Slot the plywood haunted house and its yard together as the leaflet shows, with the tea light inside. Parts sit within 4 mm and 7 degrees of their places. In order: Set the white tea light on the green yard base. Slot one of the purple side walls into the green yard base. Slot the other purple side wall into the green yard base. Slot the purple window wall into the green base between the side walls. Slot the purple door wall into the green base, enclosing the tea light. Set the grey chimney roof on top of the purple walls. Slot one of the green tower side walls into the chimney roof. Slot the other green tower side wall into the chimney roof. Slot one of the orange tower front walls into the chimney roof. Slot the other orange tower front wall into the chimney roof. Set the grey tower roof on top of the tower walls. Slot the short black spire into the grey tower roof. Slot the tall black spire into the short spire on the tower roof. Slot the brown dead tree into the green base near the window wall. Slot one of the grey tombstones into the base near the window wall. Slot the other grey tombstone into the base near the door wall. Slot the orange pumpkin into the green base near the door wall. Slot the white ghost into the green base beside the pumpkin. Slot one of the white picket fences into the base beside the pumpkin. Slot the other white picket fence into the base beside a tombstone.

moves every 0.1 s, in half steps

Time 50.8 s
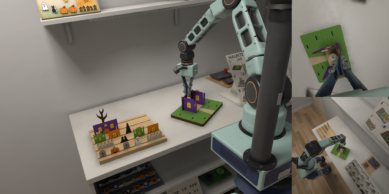C526 R545640532501600501421500562002e584516474

R500500500500500500506
hold
hold
R500494500
R500480500
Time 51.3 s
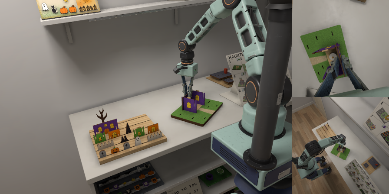C526 R545639532501600501421500562012e584516474

R498466499500502500500
R497458497500504500500
R485458493500508500508
R460462482500514500500
R437470470498516499500
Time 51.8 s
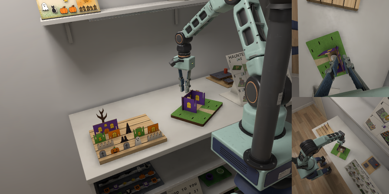C526 R539628529501600501427500568020e583512468

R420478461498514499500
R413486457500512500500
R408490453500510500500
R408494453500510500500
R409496456499510502500
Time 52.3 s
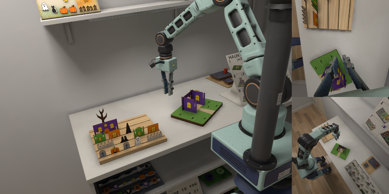C526 R514625516502600501435500576020e571511465

R407496452499508502500
R407496452500506500500
R407496452502506501500
R408498453499506502500
R407498455499506502500
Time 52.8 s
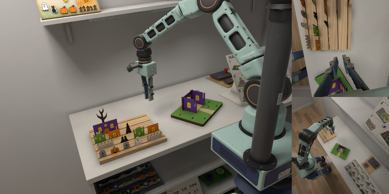C526 R488624504501600500440501580020e557516464

R408500453500506500500
R408502453502508501500
R408504453500508503500
R405504454500508503500
R407504455502508501500
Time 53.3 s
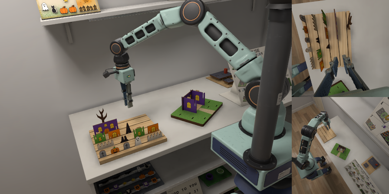C526 R462624491501600501446500584020e541524461

R407506452500508500500
R410510455499510502500
R413514457500512503500
R419520460502516501500
R432524466502516501500
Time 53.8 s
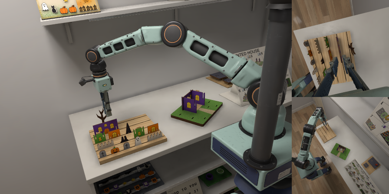C526 R438628479502600500456500590020e522541455

R460528482500512503500
R485524495500508503500
R497518500
R498514499
hold
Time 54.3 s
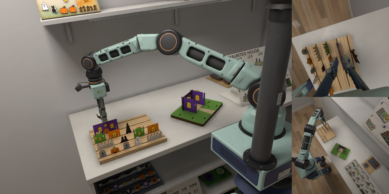C526 R435634477501600500461500592020e518547453

hold
hold
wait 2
R500516500
R501532498498500499500
R501540498
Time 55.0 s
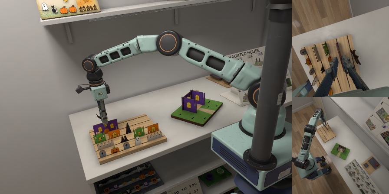C526 R435637477501600500461500592020e517548454

R499536502500500500480
R502526501
R501512498
R500502500
hold
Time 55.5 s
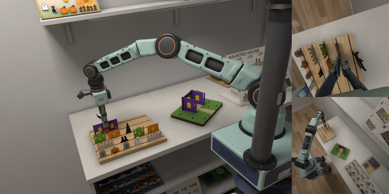C526 R435643477501600500461500592003e516550454

hold
R498482499
R500460500500498500500
R513434503500490500500
R532418509500482500500
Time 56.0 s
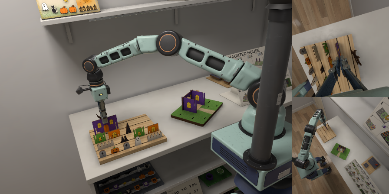C526 R436635477501600500458500591002e518546454

R554420517500480500500
R573434520498480499500
R584448524498482499500
R593458527498484499500
R597468528500486497500
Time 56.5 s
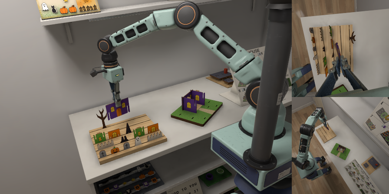C526 R456617483500600500442500582002e537525457

R600474530500488497500
R600478530498488499500
R600482530498490499500
R599482529500490497500
R599482529500490497500
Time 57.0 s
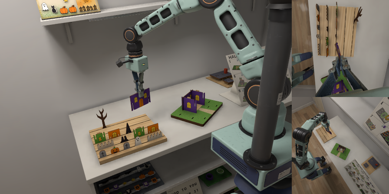C526 R484611491500600501434500575002e557510455

R600486530498490499500
R599490529498488499500
R590494527500486497500
R578498522500484497500
R552506516501486498500
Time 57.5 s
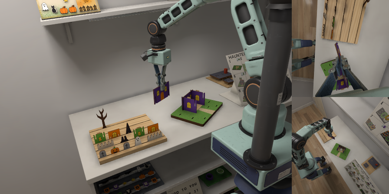C526 R509609499500600500425500566002e572503450

R526510509501490498500
R509506502500494497500
hold
R500500500
hold
hold
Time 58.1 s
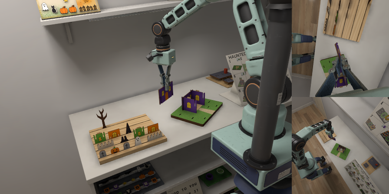C526 R513610500501600501421501562002e574503450

hold
B500499500
B500495500
B500489500
B500484500
B500479500
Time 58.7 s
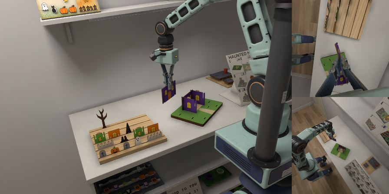C526 R518610502501600501422501562002e577503451

B500475500
B500471500
B500468500
B500466500
B500465500
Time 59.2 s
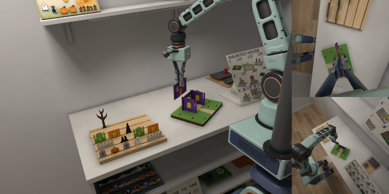C526 R533610509501600500422501562002e592503458

B500465500
B500465501
B500467501
B500469500
B500471500
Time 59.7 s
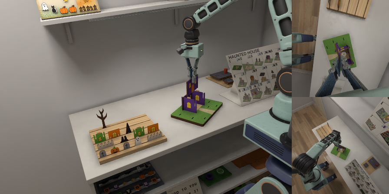C526 R550610517501600500421501562002e609503466

B500475500
B500480500
B500485500
B500490500
B500495500
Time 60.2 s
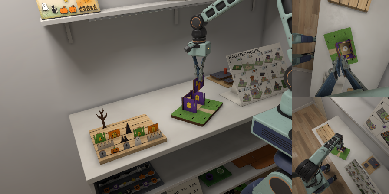C526 R558610521501600500421501562002e619503471

hold
hold
hold
hold
R502514501
